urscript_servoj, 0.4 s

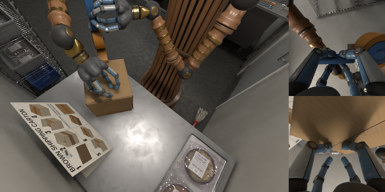R joints 43 97 -108 95 130 -47 -106, 711 -67 1121, -2 61 -79, -73 53 43, 50, tips 0 -34 178, 36 0 179, 0 36 179, -36 0 179. L joints -4 23 -59 132 -20 -64 64, 530 -287 1312, 75 -66 -3, -38 -40 -83, 25, tips 0 24 175, 20 3 175, -5 -21 175, -22 -3 175. Torso joints 453. Base. Camera 904 208 1700, -41 -18 -89, -56 82 9
servoj([0.7438, 1.7005, -1.8916, 1.6631, 2.2694, -0.8124, -1.8436]) # right
rq_move(189) # right
set_thumb([0.000, -0.034, 0.178]) # right
set_index([0.036, 0.000, 0.179]) # right
set_middle([0.000, 0.036, 0.179]) # right
set_ring([-0.036, 0.000, 0.179]) # right
servoj([-0.0738, 0.4066, -1.0224, 2.3018, -0.3420, -1.1222, 1.1102]) # left
rq_move(223) # left
set_thumb([0.000, 0.024, 0.175]) # left
set_index([0.020, 0.003, 0.175]) # left
set_middle([-0.005, -0.021, 0.175]) # left
set_ring([-0.022, -0.003, 0.175]) # left
set_torso([0.453])
set_base([0.000, 0.000, 0.0000])

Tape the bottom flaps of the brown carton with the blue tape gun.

servoj([0.7408, 1.6810, -1.8973, 1.6494, 2.2681, -0.8164, -1.8569]) # right
rq_move(174) # right
set_thumb([0.000, -0.046, 0.183]) # right
set_index([0.050, -0.009, 0.183]) # right
set_ring([-0.035, 0.000, 0.179]) # right
servoj([-0.0362, 0.3801, -0.9940, 2.3066, -0.2863, -1.0816, 1.1336]) # left
rq_move(243) # left
set_thumb([-0.004, 0.000, 0.160]) # left
set_index([-0.007, -0.019, 0.156]) # left
set_middle([0.020, 0.009, 0.153]) # left
set_ring([0.010, 0.019, 0.150]) # left
set_torso([0.452])
set_base([0.000, 0.000, 0.0004])
